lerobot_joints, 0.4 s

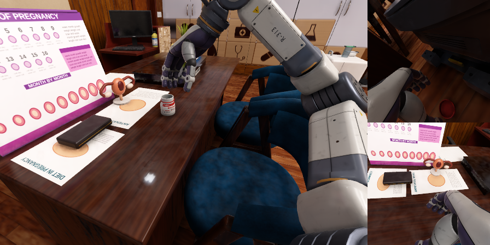R joints 113 63 -68 100 -73 95 -131, 472 -258 920, -19 37 -91, 98 9 -17, 71, tips 14 4 124, 21 89 125, 4 89 125, -13 90 122, -27 88 109. L joints -20 18 -8 72 67 -51 -107, 216 220 106, 0 0 -100, -21 98 0, 71, tips 15 -4 125, 21 -90 126, 4 -90 125, -12 -90 122, -28 -92 108. Torso joints 331. Head -34 32. Camera 124 -49 1064, 70 -47 -54, -55 -83 0
{"right_j1.pos": 112.6, "right_j2.pos": 63.0, "right_j3.pos": -68.1, "right_j4.pos": 99.9, "right_j5.pos": -72.9, "right_j6.pos": 94.6, "right_j7.pos": -130.9, "right_grip.pos": 74, "right_thumb_x.pos": 14.5, "right_thumb_y.pos": 3.7, "right_thumb_z.pos": 124.3, "right_index_x.pos": 21.4, "right_index_y.pos": 89.1, "right_index_z.pos": 125.5, "right_middle_x.pos": 4.1, "right_middle_y.pos": 89.4, "right_middle_z.pos": 125.3, "right_ring_x.pos": -12.6, "right_ring_y.pos": 90.2, "right_ring_z.pos": 121.5, "right_little_x.pos": -26.7, "right_little_y.pos": 88.4, "right_little_z.pos": 109.3, "left_j1.pos": -20.4, "left_j2.pos": 18.2, "left_j3.pos": -8.1, "left_j4.pos": 72.1, "left_j5.pos": 66.6, "left_j6.pos": -51.0, "left_j7.pos": -107.4, "left_grip.pos": 74, "left_thumb_x.pos": 15.0, "left_thumb_y.pos": -3.7, "left_thumb_z.pos": 124.6, "left_index_x.pos": 21.0, "left_index_y.pos": -89.9, "left_index_z.pos": 125.6, "left_middle_x.pos": 4.1, "left_middle_y.pos": -90.3, "left_middle_z.pos": 125.4, "left_ring_x.pos": -12.5, "left_ring_y.pos": -90.3, "left_ring_z.pos": 121.6, "left_little_x.pos": -27.5, "left_little_y.pos": -92.0, "left_little_z.pos": 108.2, "t1.pos": 331.2, "pan.pos": -33.6, "tilt.pos": 32.5}

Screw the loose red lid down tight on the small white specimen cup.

{"right_j1.pos": 113.1, "right_j2.pos": 62.7, "right_j3.pos": -68.2, "right_j4.pos": 99.4, "right_j5.pos": -72.8, "right_j6.pos": 94.9, "right_j7.pos": -131.0, "right_grip.pos": 74, "right_thumb_x.pos": 14.5, "right_thumb_y.pos": 3.7, "right_thumb_z.pos": 124.3, "right_index_x.pos": 21.3, "right_index_y.pos": 89.3, "right_index_z.pos": 125.5, "right_middle_x.pos": 4.1, "right_middle_y.pos": 89.3, "right_middle_z.pos": 125.3, "right_ring_x.pos": -12.4, "right_ring_y.pos": 89.6, "right_ring_z.pos": 122.0, "right_little_x.pos": -27.7, "right_little_y.pos": 91.7, "right_little_z.pos": 108.3, "left_j1.pos": -20.8, "left_j2.pos": 18.4, "left_j3.pos": -8.1, "left_j4.pos": 73.0, "left_j5.pos": 66.4, "left_j6.pos": -51.2, "left_j7.pos": -106.8, "left_grip.pos": 75, "left_thumb_x.pos": 15.2, "left_thumb_y.pos": -3.4, "left_thumb_z.pos": 124.5, "left_index_x.pos": 21.0, "left_index_y.pos": -90.1, "left_index_z.pos": 125.0, "left_middle_x.pos": 4.1, "left_middle_y.pos": -89.8, "left_middle_z.pos": 125.3, "left_ring_x.pos": -12.5, "left_ring_y.pos": -90.1, "left_ring_z.pos": 121.6, "left_little_x.pos": -27.7, "left_little_y.pos": -91.8, "left_little_z.pos": 108.5, "t1.pos": 320.4, "pan.pos": -33.6, "tilt.pos": 32.5}
